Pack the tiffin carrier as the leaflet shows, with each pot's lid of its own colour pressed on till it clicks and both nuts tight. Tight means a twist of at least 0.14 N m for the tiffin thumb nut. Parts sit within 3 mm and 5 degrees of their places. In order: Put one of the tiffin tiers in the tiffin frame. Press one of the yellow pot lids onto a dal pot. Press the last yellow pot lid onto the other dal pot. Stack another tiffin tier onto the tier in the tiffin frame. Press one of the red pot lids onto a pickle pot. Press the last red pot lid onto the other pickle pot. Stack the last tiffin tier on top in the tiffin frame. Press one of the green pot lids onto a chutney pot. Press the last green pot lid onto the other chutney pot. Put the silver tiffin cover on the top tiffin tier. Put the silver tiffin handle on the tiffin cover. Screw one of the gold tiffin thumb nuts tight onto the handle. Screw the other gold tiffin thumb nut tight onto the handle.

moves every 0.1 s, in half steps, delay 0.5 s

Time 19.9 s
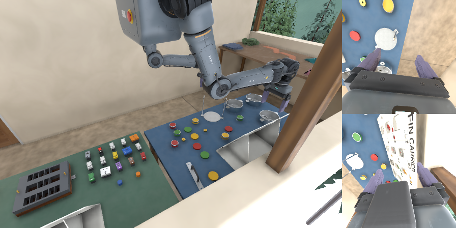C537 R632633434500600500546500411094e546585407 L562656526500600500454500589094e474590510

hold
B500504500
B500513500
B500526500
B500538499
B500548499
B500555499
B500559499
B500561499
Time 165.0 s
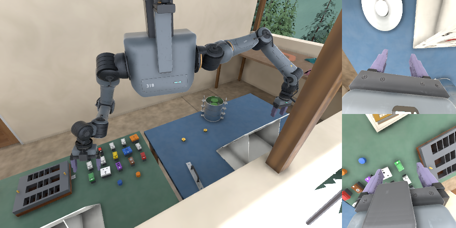C537 R395675372486597480403482481094e397645464 L678682475500600500405500468060e623563499

L551528458500422497500
L539522469502446499500
L524516479500468500500
L512508492500484500500
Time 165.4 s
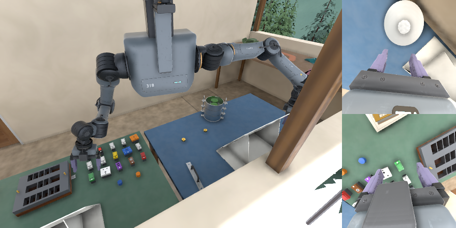C537 R395675372486597480403482481094e397645464 L690688465499600500449499414060e630573484

hold
hold
L500500500
L500502500
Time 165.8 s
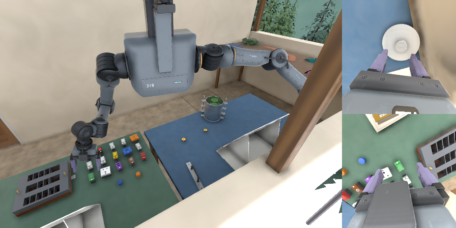C537 R395675371486597480403482481094e397645464 L700694456499600500500500400060e633583464

L502508499
L503518497
L503534497
L500546497
L500546500
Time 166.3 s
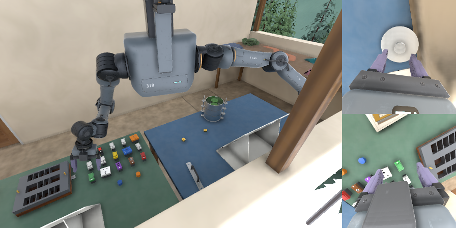C537 R395675372486597480403482481094e397645464 L700694456500600500501500400060e633583464

L500538500
L502526499499500498500
L503516500
L500508500
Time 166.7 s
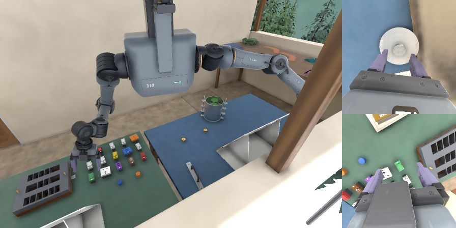C537 R395675372486597480403482481094e397645464 L701700456500600500501500400060e633589460

L500502500
hold
L500500500500500500460
L498500501500500500460
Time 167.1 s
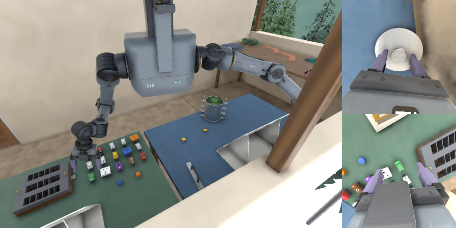C537 R395675372486597480403482481094e397645464 L701707456500600500501500400060e631595458

L500500500500500500460
hold
L500500500500500500460
L498500501500500500461
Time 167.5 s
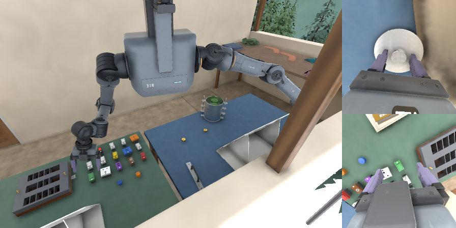C537 R395675372486597480403482481094e397645464 L701708455500600500501500400060e631596458

hold
hold
hold
hold
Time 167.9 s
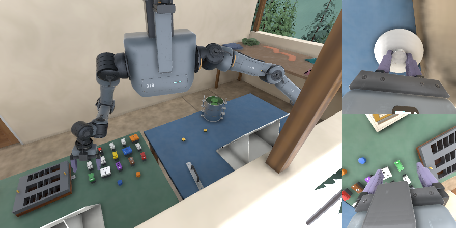C537 R395675372486597480403482481094e397645464 L701708455500600500501500400039e631596458

hold
L502480499
L501458502
L496444514
L484438530
L468436549
L457436564
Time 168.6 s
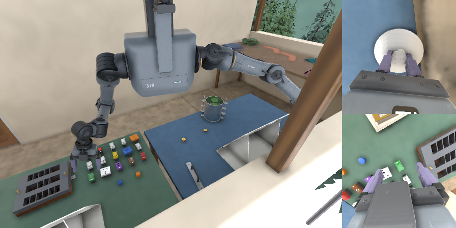C537 R395675372486597480403482481094e397645464 L701708456500600500501500400038e631596458

L454436572e477436605
L452438573e469436596
L448434566e461440589
L444432554e454444585
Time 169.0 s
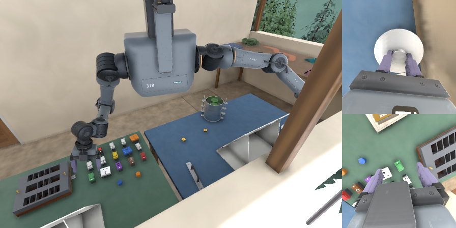C537 R395675371486597480403482481094e397645464 L699696459501600500501500400038e633583466

L437428534e449442576
L431426512e445448568
L432428485e451450550
L433432463e459456535
